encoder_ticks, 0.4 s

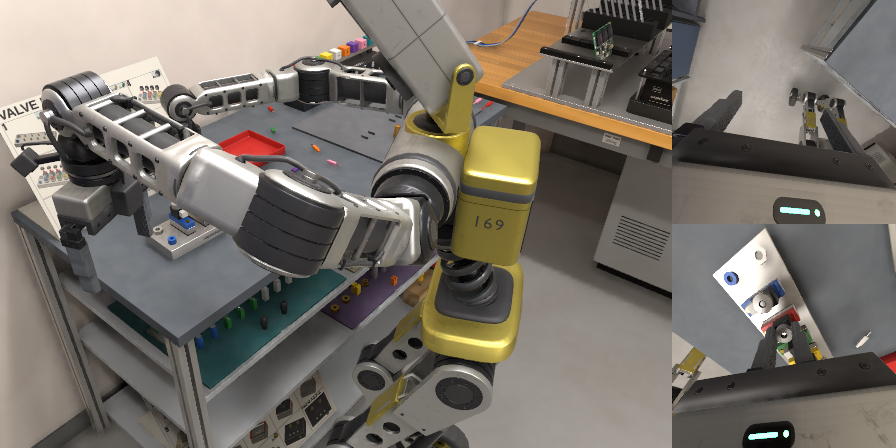R joints 87 13 -87 59 -94 91 0, 558 -75 96, 0 0 -100, 72 -69 0, 21. L joints -14 124 28 95 124 -96 20, 384 383 317, 0 0 -100, 0 -100 0, 110. Torso joints 383. Base. Camera -65 878 805, 24 -77 -59, -95 -30 1
3040,2193,1058,2717,984,3079,2044,21,1885,3463,2367,3127,3460,952,2271,110,383,0,0,2048

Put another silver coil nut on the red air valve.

3034,2196,1067,2720,975,3082,2656,13,1885,3463,2367,3126,3460,952,2271,110,383,0,0,2048
